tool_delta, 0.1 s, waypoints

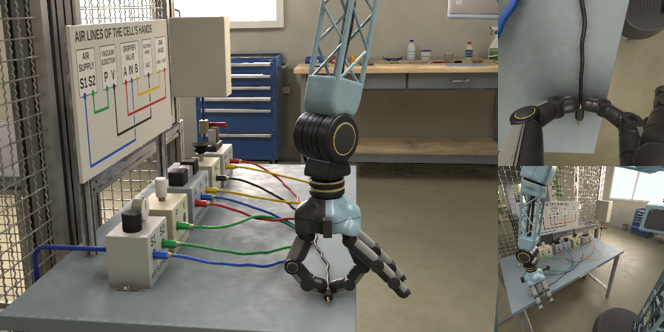R 131 486 1041, 3 100 0, 99 -3 -12, 2, tips 0 -15 158, 30 124 157, 0 10 160, -30 125 157. Base. Camera 493, -1 24 97, 100 2 0

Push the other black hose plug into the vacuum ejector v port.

R500499500500500501499t500501500i500500500m500497500r500500500 B501500500
